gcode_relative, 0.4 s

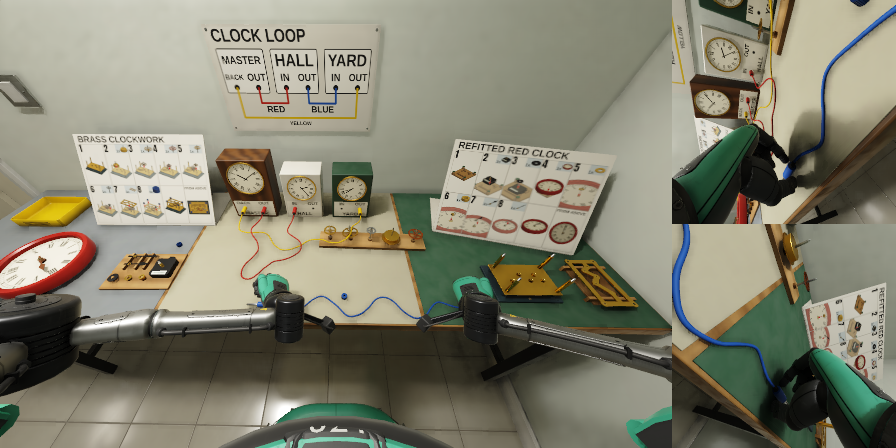R 361 -348 836, -2 -56 -83, 100 -4 0, 11, tips 15 28 124, 15 65 125, 6 43 74, -10 40 66, -21 39 59. L 371 185 836, 1 61 -80, -100 2 0, 11, tips 15 -28 124, 16 -64 125, 6 -44 74, -10 -40 66, -21 -39 59. Base. Head 0 42. Camera 103 0 1390, 71 0 -71, 0 -100 0

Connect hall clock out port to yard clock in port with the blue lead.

T1 G91 G1 X0.0 Y0.0 Z0.0 A0.0 B0.0 C0.0 S0.0
T1 M100 (thumb) 1.1 15.4 -4.1
T1 M100 (index) 2.1 -13.7 -4.0
T1 M100 (middle) 0.1 -0.5 -4.1
T1 M100 (ring) 0.1 0.5 -4.2
T1 M100 (little) 0.7 0.8 -3.8
T2 G91 G1 X0.0 Y0.0 Z0.0 A0.0 B0.0 C0.0 S4.2
T2 M100 (thumb) -0.3 -5.9 -0.1
T2 M100 (index) 0.0 4.9 -0.3
